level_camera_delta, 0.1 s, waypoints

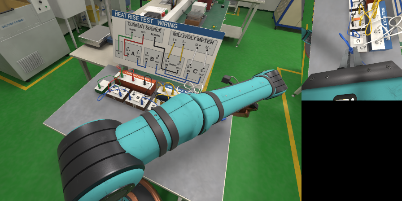R 264 502 390, -58 79 18, 29 0 96, 12. Camera 1484, 1 76 65, 100 -2 0

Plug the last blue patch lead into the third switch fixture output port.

R479525494504536509488
